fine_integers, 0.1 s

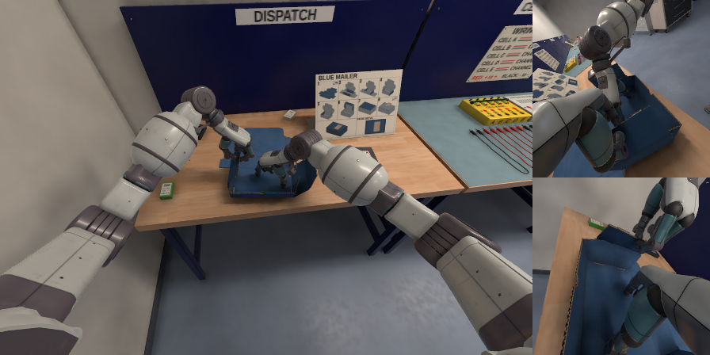R 675 17 21, 0 0 -100, 46 89 0, 70, tips 21 -3 154, 20 119 155, 9 55 84. L 683 143 119, 0 7 -100, -6 100 7, 0, tips 24 -46 131, 27 -71 137, 9 -56 78. Base. Camera 102 5 694, 65 3 -76, 5 -100 0
67505,1684,2094,7353,30514,-5,6977,2125,-340,15391,2019,11895,15513,861,5459,8395,68333,14305,11910,-884,31358,1127,0,2364,-4619,13097,2699,-7130,13721,884,-5615,7815,0,0,0

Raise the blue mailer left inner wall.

67291,1475,298,7283,30578,7,5492,2125,57,15434,2119,11542,15583,860,5473,8497,68601,15763,13882,-901,31449,-41,0,2362,-4421,13094,2646,-7285,13624,886,-5616,7805,-4,10,3
